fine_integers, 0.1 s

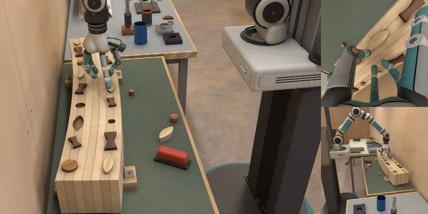R 598 -30 190, 0 0 -100, 99 -15 0, 37, tips 0 -26 147, 112 -36 130, 15 22 147, -16 21 147, -113 -37 129. Base. Camera 580 1144 826, -13 -82 -56, -99 15 0
59815,-3038,18954,23840,20443,-22,3686,0,-2623,14652,11171,-3606,13035,1535,2154,14690,-1572,2147,14669,-11311,-3696,12884,0,0,0

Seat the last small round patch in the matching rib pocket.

55054,-5466,18683,23570,20754,-38,3675,0,-2647,14721,11314,-3643,12936,1509,2184,14616,-1624,2176,14612,-11228,-3703,12895,-3,-5,1
